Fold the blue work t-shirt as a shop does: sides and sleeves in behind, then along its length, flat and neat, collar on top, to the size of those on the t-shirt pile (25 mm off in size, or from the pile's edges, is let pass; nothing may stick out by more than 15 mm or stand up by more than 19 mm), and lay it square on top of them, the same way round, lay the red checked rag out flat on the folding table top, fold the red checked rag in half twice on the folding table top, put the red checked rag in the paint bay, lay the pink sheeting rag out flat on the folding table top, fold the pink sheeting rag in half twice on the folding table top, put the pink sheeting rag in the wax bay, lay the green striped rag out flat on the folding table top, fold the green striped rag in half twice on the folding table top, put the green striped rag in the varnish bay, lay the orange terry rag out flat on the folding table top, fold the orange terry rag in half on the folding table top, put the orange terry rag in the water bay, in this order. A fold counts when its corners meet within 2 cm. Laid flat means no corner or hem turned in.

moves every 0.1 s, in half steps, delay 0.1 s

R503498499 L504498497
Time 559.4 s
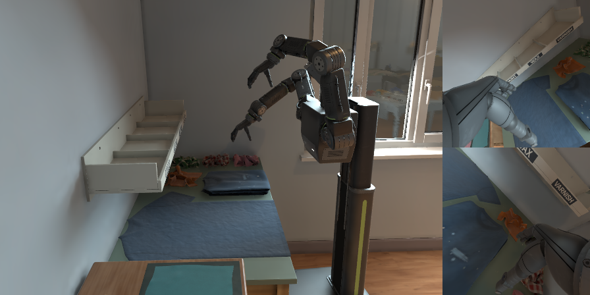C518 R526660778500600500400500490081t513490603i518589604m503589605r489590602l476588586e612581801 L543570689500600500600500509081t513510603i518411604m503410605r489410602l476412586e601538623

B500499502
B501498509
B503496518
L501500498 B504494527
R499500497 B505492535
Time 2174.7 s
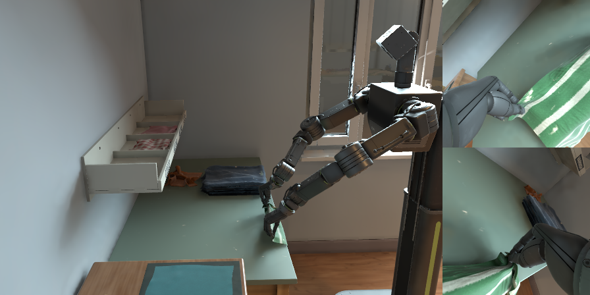C518 R543702663500600500429500571000t512534605i515544606m502543606r489539602l477539591e604624699 L541703595500600500599500489000t513466606i514456606m504458606r489461603l476460592e602610548

B541500499
B546500499
B546500500
L504496500500500500500 B543500500
B537500499
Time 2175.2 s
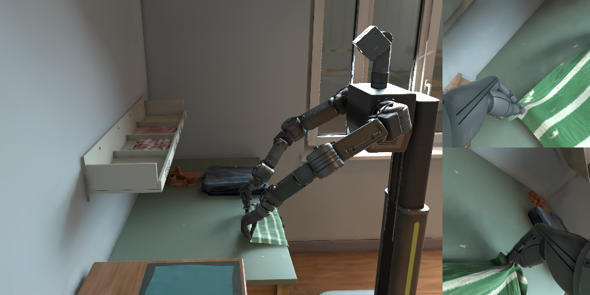C518 R520703664500600500429500571000t512534605i515544606m502543606r489539602l477539591e581624699 L519704595500600500599500489000t513466606i514456606m504458606r490461603l476460592e579610548

L507494499 B528500499
B517500500
hold
hold
hold
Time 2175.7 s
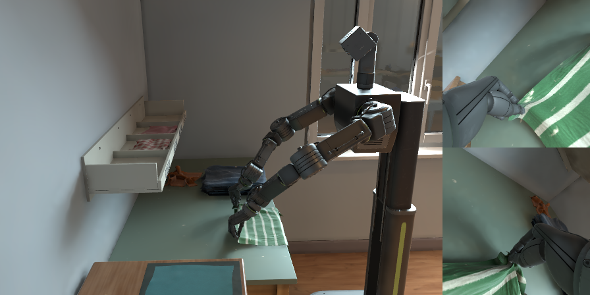C518 R513703664500600500429500571000t512534605i515544606m502543606r489539602l477539591e573624700 L511703595500600500599500489000t513466606i514456606m504458606r489461603l476460592e570609547

hold
hold
hold
hold
hold
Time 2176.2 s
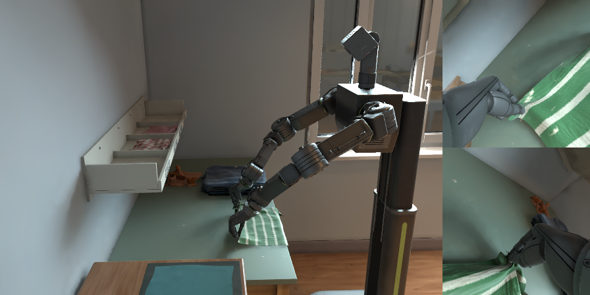C518 R513703664500600500429500571000t512534605i515544606m502543606r489539602l477539591e573624699 L511703595500600500599500489000t513466606i514456606m504458606r489461603l476460592e570609548

hold
hold
hold
hold
B504500500
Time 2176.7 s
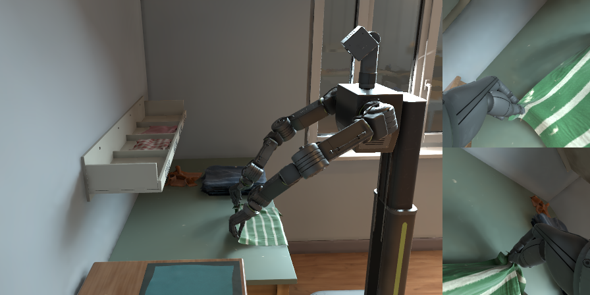C518 R513703664500600500429500571000t512534605i515544606m502543606r489539602l477539591e573624700 L511703595500600500599500489000t513466606i514456606m504458606r489461603l476460592e570609548

B513500500
B524500499
B533500499
B541500499
B546499499
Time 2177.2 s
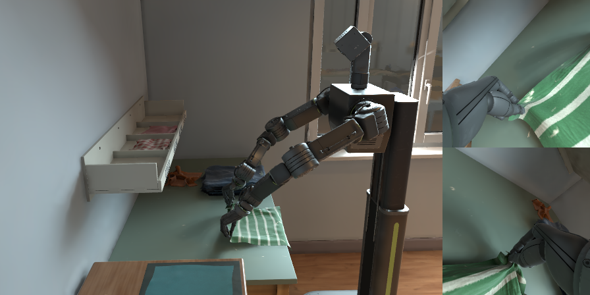C518 R499703664500600500429500571000t512534605i515544606m502543606r489539602l477539591e560624699 L498703595500600500599500489000t513466606i514456606m504458606r490461603l476460592e557610548

B549499499
B549500499
B547500499
B542499499
B535499499
